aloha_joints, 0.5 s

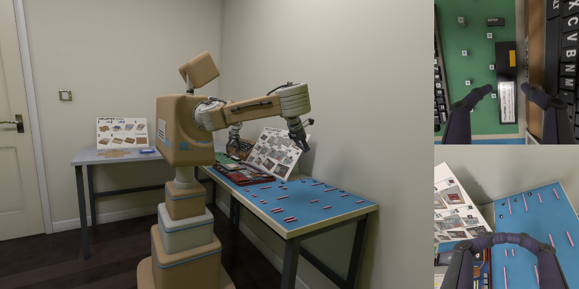R joints 118 62 -100 120 -66 -11 -108, 489 -320 213, 62 16 -77, -15 -93 -32, 0, tips 0 -6 129, 0 4 129. L joints 107 22 -127 65 -74 17 -49, 492 354 61, 0 18 -98, 100 -1 0, 50, tips 0 34 146, 0 -33 147. Torso joints 450. Base. Camera -288 -981 400, 43 88 -19, 90 -43 4
[1.862, 0.390, -2.208, 1.141, -1.291, 0.301, -0.858, 0.39, 0.000, 0.034, 0.146, 0.000, -0.033, 0.147, 2.059, 1.090, -1.754, 2.087, -1.144, -0.190, -1.881, 0.00, 0.000, -0.006, 0.129, 0.000, 0.004, 0.129, 0.450, 0.000, 0.000, 0.000]

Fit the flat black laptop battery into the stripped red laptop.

[1.803, 0.391, -2.221, 1.112, -1.243, 0.275, -0.872, 0.40, 0.000, 0.034, 0.146, 0.000, -0.033, 0.147, 2.059, 1.089, -1.754, 2.087, -1.144, -0.190, -1.881, 0.00, 0.000, 0.010, 0.117, 0.000, -0.020, 0.109, 0.450, 0.000, 0.000, 0.000]
